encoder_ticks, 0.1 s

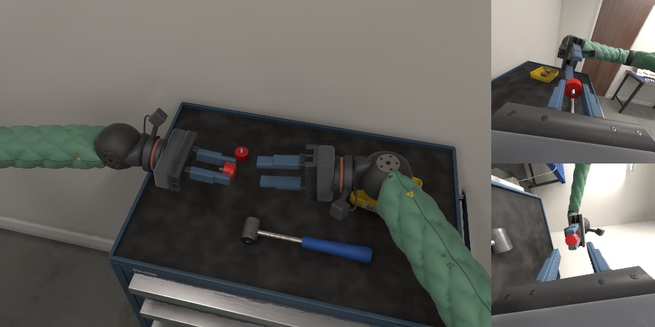R joints 68 67 -71 109 -17 63 1, 667 -232 172, -22 97 -12, -10 10 99, 50. L joints 64 35 -71 120 -100 17 -8, 653 -162 160, 14 -99 -7, -99 -14 0, 29. Torso joints 683. Camera 177 -386 817, 59 23 -77, 36 -93 0
2824,2811,1243,3289,1854,2765,2056,50,2776,2442,1235,3412,913,2236,1959,29,683

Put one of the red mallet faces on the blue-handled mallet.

2797,2812,1250,3310,1895,2711,2054,50,2765,2438,1237,3405,948,2202,1917,20,683
